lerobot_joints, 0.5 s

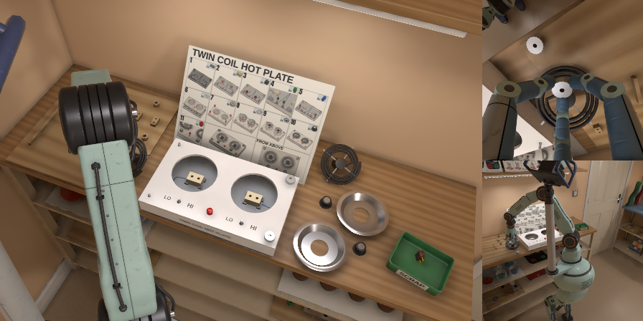R joints -39 24 103 -6 46 12, 370 309 84, 0 1 -100, 85 52 1, 21, tips 0 -19 146, 16 8 146, -16 9 146. Torso joints 275. Base. Camera -177 -218 1030, 57 17 -80, 35 -94 5
{"j1.pos": -39.0, "j2.pos": 24.0, "j3.pos": 103.0, "j4.pos": -6.3, "j5.pos": 46.3, "j6.pos": 11.7, "grip.pos": 15, "thumb_x.pos": 0.0, "thumb_y.pos": -19.3, "thumb_z.pos": 145.5, "index_x.pos": 16.0, "index_y.pos": 8.5, "index_z.pos": 145.5, "middle_x.pos": -16.1, "middle_y.pos": 9.4, "middle_z.pos": 145.8, "t1.pos": 274.7, "forward.pos": 0.0, "left.pos": 0.0, "turn_left.pos": 0.0}

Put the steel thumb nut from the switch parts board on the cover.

{"j1.pos": -32.6, "j2.pos": 23.1, "j3.pos": 99.3, "j4.pos": -5.0, "j5.pos": 50.7, "j6.pos": -50.9, "grip.pos": 5, "thumb_x.pos": 0.0, "thumb_y.pos": -4.5, "thumb_z.pos": 138.6, "index_x.pos": -2.0, "index_y.pos": -1.5, "index_z.pos": 135.5, "middle_x.pos": 2.0, "middle_y.pos": -1.6, "middle_z.pos": 135.7, "t1.pos": 274.7, "forward.pos": 0.0, "left.pos": 0.1, "turn_left.pos": 0.0}
